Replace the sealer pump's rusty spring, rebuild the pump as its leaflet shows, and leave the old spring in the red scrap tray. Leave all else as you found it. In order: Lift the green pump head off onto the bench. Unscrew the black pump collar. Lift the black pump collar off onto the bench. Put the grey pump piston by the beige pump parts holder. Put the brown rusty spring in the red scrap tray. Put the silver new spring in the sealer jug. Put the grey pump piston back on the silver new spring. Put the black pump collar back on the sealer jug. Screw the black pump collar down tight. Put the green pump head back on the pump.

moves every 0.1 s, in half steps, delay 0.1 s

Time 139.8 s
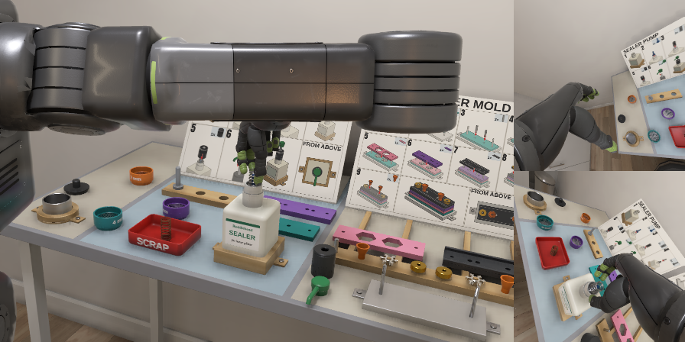C521 R502585470500600500467500594038t515520624i524573625m506573625r490540566l479539559e536523375 L421510505499600499498499400096t515512623i521394624m504394625r487393622l472396602e360509465

R497488499
R497478499t500499500i500501500m500501500
R497472499
R497472499
R498472501
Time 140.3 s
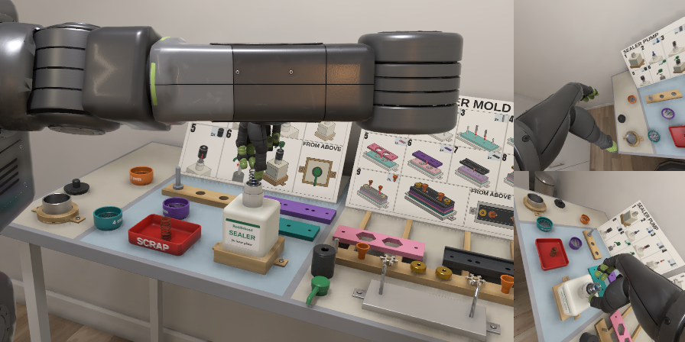C521 R502582470500600500467500594039t515520624i524574625m506574625r490540566l479539559e536522374 L421510505499600499498499400096t515512623i521394624m504394625r487393622l472396602e360509465

R498472501
hold
R497492499
hold
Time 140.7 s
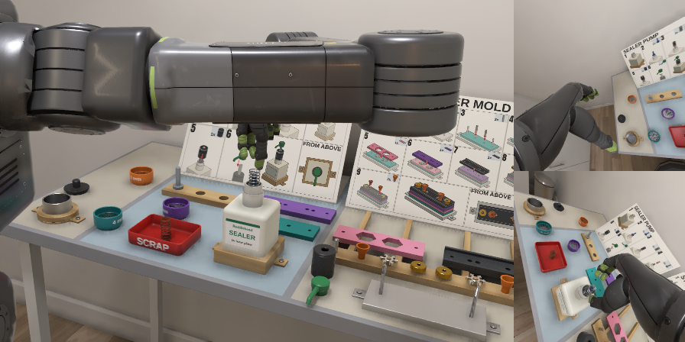C521 R502578470500600500467500594039t515520624i524574625m506574625r490540566l479539559e536522374 L421510505499600499498499400096t515512623i521394624m504394625r487393622l472396602e360509465

hold
R488486515499496498500m500499500
R477476534499494498500t500501500i500499500
R468476551500494500500t501505499m500498499
R464488557500494500500t500501500m500499500
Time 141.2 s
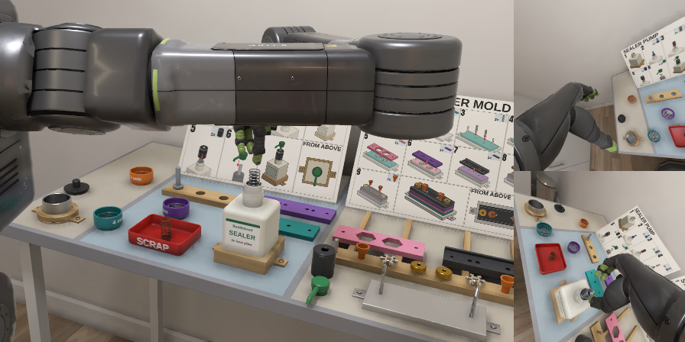C521 R499575474501600500465500594038t515520624i524574625m506573625r490540566l479539559e537525381 L421510505499600499498499400096t515512623i521394624m504394625r487393622l472396602e360509465

R458498563500492500500t500503500
R456504566502492499500t500506499i499497500m500497500r500500498l500500498
R451510571502492499500t500501500i500500501m501500500r500499500l501500500
R449516574502492499500t500498500i500499500m501500500r500500501l500500501
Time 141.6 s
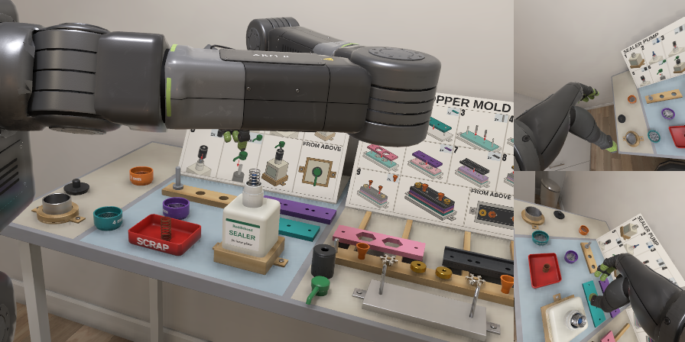C521 R492575487500600500460500592031t515525624i523572625m506571625r490540565l478539559e536532398 L421510505499600499498499400096t515512623i521394624m504394625r487393622l472396602e360509465

R444522579500492500500t500496501r500500501l500500501
R443524580500492500500i500499500
R443528580500490500500t500499500e463528589
R444528579502490499500t500501500i500501500
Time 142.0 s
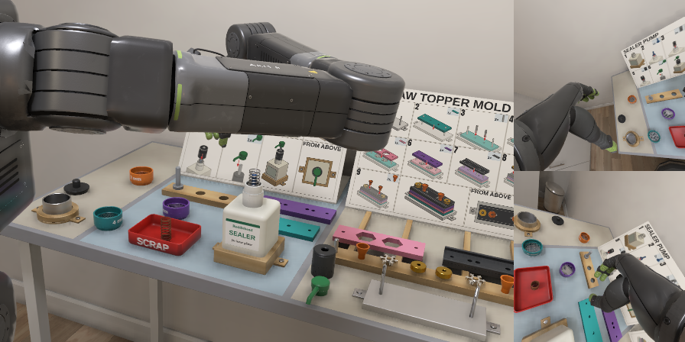C521 R481580503500600499455501589035t515522624i524571625m507572625r490540566l479539560e530540417 L421510506499600499498499400096t515512623i521394624m504394625r487393622l472396602e360509465

R446530578502492499500i500499500m500499500
R447532575502492499500i500499500m499500500
R450536572502490499500t500504500i500497500m499498500r500500499
R453540570503490501500t500501500i500499500m500501500r499500500
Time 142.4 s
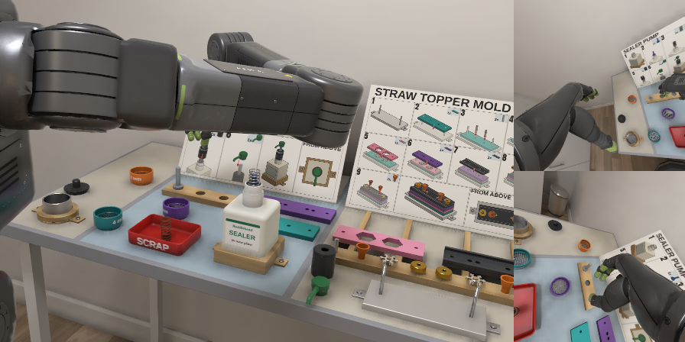C521 R471587519500600499449501586033t515523624i524571625m506571625r490540566l479539560e520545433 L421510506499600499498499400096t515512623i521394624m504394625r487393622l472396602e360509465

R457546564503492501500m500499500
R460546557502494499500i500501500
R464546548t500499500
R470546538502498499500r501500500
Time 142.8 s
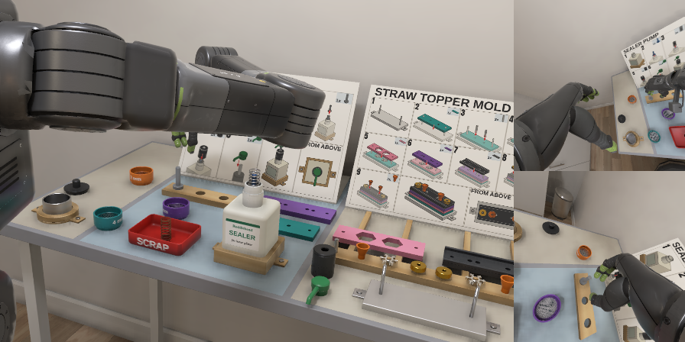C521 R462596532500600499444501583031t515524624i524570625m506570625r489540566l478539560e509550443 L421510506499600499498499400096t515512623i521394624m504394625r487393622l472396602e360509465

R476550528
R483546520e471514518
R489528510
hold
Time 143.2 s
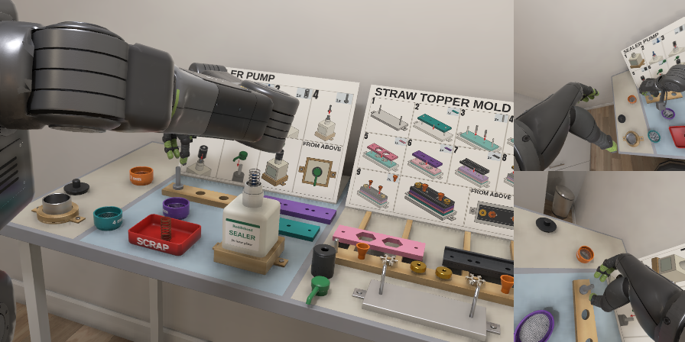C521 R458606538500600500444501583032t515523624i524570625m506570625r490540566l478539560e503553447 L421510505499600499498499400096t515512623i521394624m504394625r487393622l472396602e360509465

hold
R498498496
hold
hold
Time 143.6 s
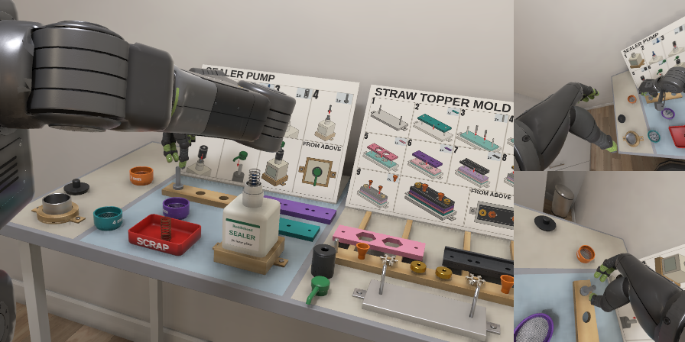C521 R458607538500600500444500583032t515523624i524570625m506570625r490540566l479539560e503553447 L421510505499600499498499400096t515512623i521394624m504394625r487393622l472396602e360509465

R499506498t500501500
R499518498i500499500m500499500
R499524498t500504499i500498500
R497524499t500501500
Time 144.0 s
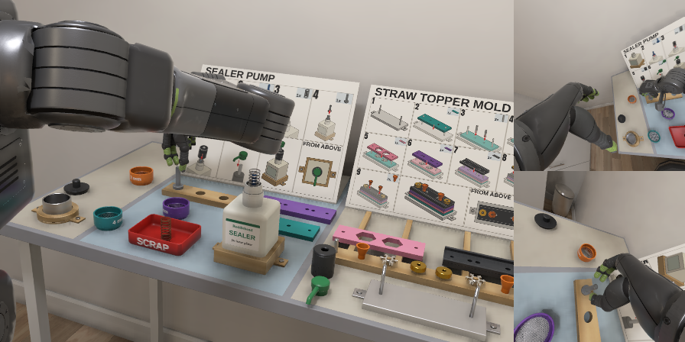C521 R458610538500600500444500583029t515525624i524569625m506569625r490540566l479539560e502554447 L421510505499600499498499400096t515512623i521394624m504394625r487393622l472396602e360509465

R497524499t500503500
R499524498t501506499i500497499m500497499r500500498l500500498
Rt500501500i500499500m500499500r499500500l501500500
R499502498t500497500r500500501l500500501
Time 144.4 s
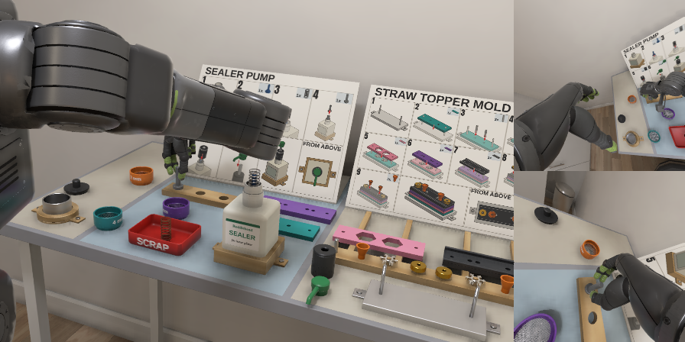C521 R458615538500600500444500583023t516529624i524567625m506568624r490540565l479539559e501557447 L421510506499600499498499400096t515512623i521394624m504394625r487393622l472396602e360509465

Ri500501501r500500501l500500501
Ri500501500
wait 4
R498496496
hold
